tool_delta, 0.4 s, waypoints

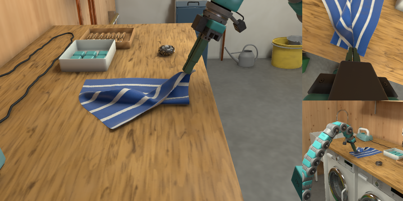R 88 309 699, -44 89 -10, -21 0 98, 2. Camera 1269, -2 50 86, 100 3 0

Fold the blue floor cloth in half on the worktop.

R494510505501498497499
